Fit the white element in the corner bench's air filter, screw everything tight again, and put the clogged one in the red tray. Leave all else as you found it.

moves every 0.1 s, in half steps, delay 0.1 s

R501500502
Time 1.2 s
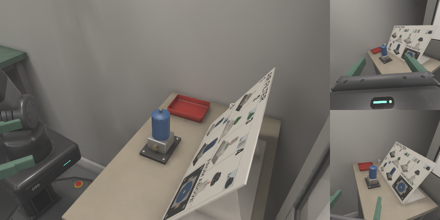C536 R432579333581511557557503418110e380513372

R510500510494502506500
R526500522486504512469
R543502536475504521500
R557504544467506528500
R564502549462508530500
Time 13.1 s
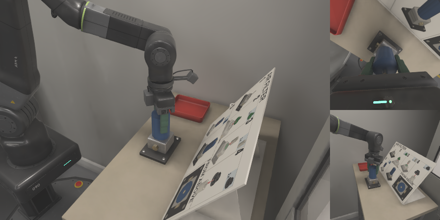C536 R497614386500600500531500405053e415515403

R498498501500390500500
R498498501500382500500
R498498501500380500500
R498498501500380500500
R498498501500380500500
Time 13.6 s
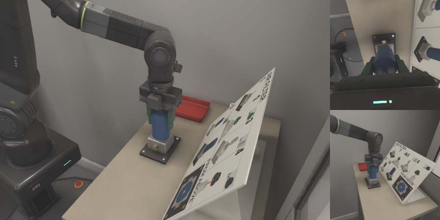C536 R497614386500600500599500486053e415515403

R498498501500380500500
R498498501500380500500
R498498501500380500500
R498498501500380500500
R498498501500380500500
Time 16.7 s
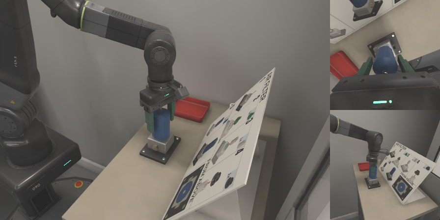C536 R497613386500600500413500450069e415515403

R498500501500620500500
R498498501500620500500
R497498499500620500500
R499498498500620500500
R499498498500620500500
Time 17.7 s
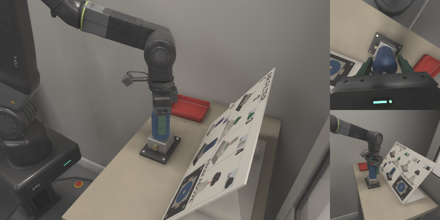C536 R497613386500600500512500599069e415515403

R498498501500620500500
R497500499500620500500
R497500499499620498500
R497498499499620498500
R498498501500620500500
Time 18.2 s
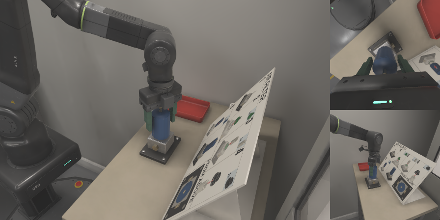C536 R497613386500600499597500523069e415515403

R497498499500620500500
R499500498500620500500
R497498499499620498500
R498498501499620498500
R498498501500620500500
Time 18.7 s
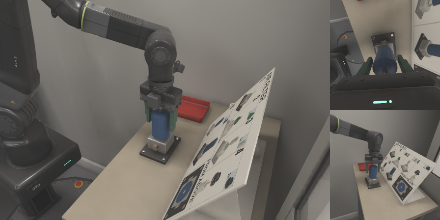C536 R497613386500600499572500431069e415515403

R499500498502588499500
R499500498500542500500
R497498499
hold
R497498499499498498460
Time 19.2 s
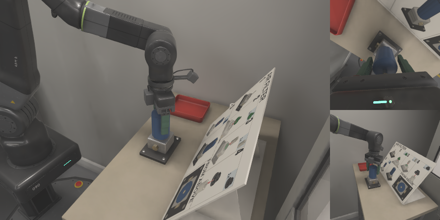C536 R497613386499600500528500404069e415515403

R497498499499498498460
R498498501502500499460
hold
R497500499500500500460
R497500499500500500490
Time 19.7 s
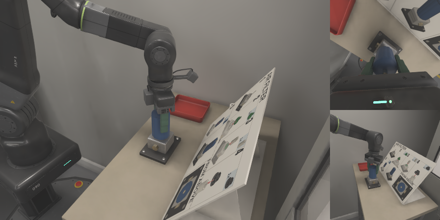C536 R497613386500600500529500404053e415515403

R497500499500500500490
R497500499500468500490
R498500501500422500500
R498498501500390500500
R497498499500382500500
R497498499500380500500
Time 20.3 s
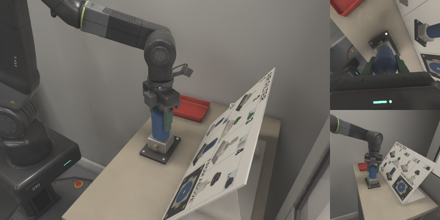C536 R497613386500600500577500436053e415515403

R497498499500380500500
R497498499500380500500
R497498499500380500500
R498498501500380500500
R498498501500380500500
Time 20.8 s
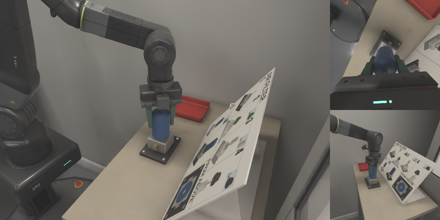C536 R497613386500600500591500540053e415515403

R498498501500378500500
R498498501500378500500
R498498501500380500500
R498498501500380500500
R498498501500380500500
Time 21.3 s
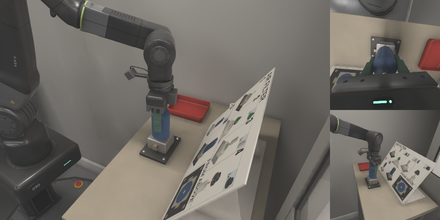C536 R497613386500600500504500600053e415515403

R498498501500380500500
R498498501500380500500
R498498501500380500500
R498498501500380500500
R498498501500380500500
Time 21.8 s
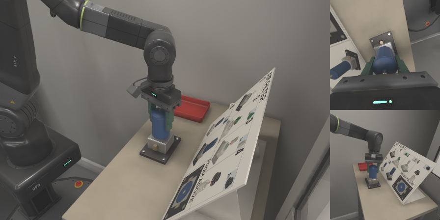C536 R497613385500600500413500549053e415515403

R498498501500380500500
R498498501500380500500
R498498501500380500500
R497498502500380500500
R497498502500380500500
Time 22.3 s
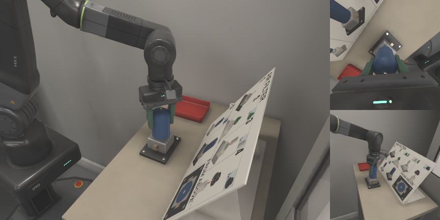C536 R497613385500600500424500435053e415515403

R497498502500380500516
R497500502500410500500
R497500502500458500500
hold
hold
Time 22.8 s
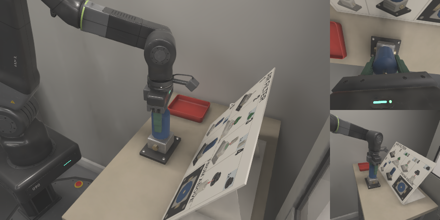C536 R497613386500600500477500403069e415515403

R499498498500500500500
hold
R497498499500528500500
R497498499500570500500
R497498499500596500500
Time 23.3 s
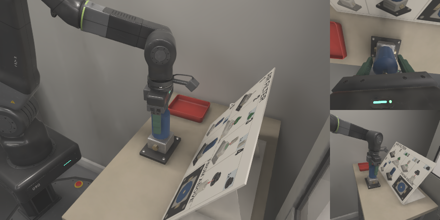C536 R497613386500600500455500411069e415515403

R497500499500606500500
R497500499500606500500
R498498501500606500500
R498498501500606500500
R498498501500606500500
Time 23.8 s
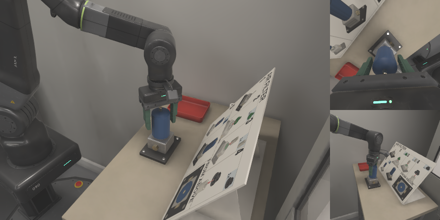C536 R497613386500600500401500487069e415515403

R497498499500606500500
R499498498500606500500
R499498498500606500500
R497500499500606500500
R497500499500606500500
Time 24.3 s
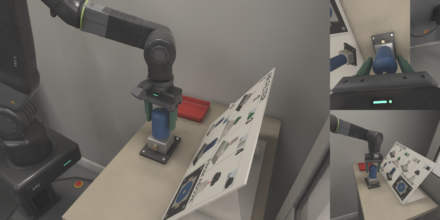C536 R497613386500600500427500568069e414515403

R498498501500606500500
R498498501500608500500
R497498499500606500500
R497498499500578500500
R497498499500538500500
